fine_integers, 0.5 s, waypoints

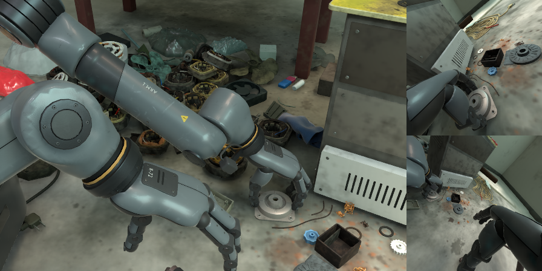R 524 -79 191, 0 0 -100, 100 0 0, 96, tips 17 -13 122, 29 106 124, 6 107 125, -18 107 121. L 696 163 17, 1 0 -100, -100 0 -1, 60, tips 16 -6 124, 27 -81 125, 6 -85 125, -15 -78 121. Camera 554 -417 600, 0 81 -59, 100 -1 -1
52384,-7938,19081,-22198,-22229,1,9600,1683,-1260,12197,2906,10595,12350,560,10687,12460,-1797,10677,12109,69569,16291,1726,-22150,22139,-132,6008,1599,-622,12353,2663,-8069,12479,560,-8491,12461,-1534,-7768,12090

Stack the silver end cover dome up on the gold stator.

52386,-7943,19075,-22198,-22229,3,9600,1683,-1259,12197,2905,10594,12350,560,10686,12460,-1797,10676,12109,68748,17405,5946,-22151,22149,-126,4533,1849,-3386,12061,2563,-6522,12289,560,-7420,12300,-1532,-7652,12090
